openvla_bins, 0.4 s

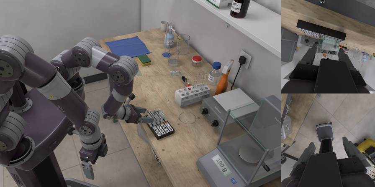R -158 251 900, 0 74 67, -31 63 -71, 94. L 33 111 1270, 79 14 59, -45 -53 72, 74. Base. Camera 1004, 0 -74 -67

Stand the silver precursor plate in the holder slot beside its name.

128 128 128 128 128 128 255 128 129 130 128 128 128 173 128 128 128
